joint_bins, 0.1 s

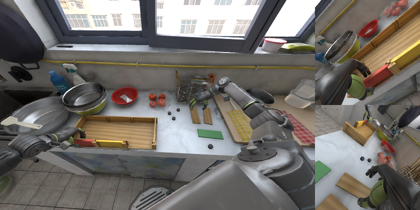R joints 27 65 -20 63 104 -82 -81, 435 -503 75, 0 2 -100, 47 88 2, 69, tips 15 5 124, 23 89 125, 7 89 125, -10 40 66, -21 39 60. L joints 67 59 -88 100 60 -37 23, 521 240 60, 4 -2 -100, -88 47 -5, 34, tips 15 -22 124, 24 -71 125, 6 -71 125, -10 -41 65, -21 -39 59. Torso joints 421. Base. Head -25 45. Camera 96 -35 612, 64 -30 -71, -42 -91 0

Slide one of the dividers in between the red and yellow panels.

128 128 128 128 128 128 128 185 128 128 128 128 128 128 128 128 128 128 128 128 128 128 128 134 129 127 131 130 124 130 91 128 128 128 128 128 128 128 128 128 128 128 128 128 128 128 128 128 128 128 128 128
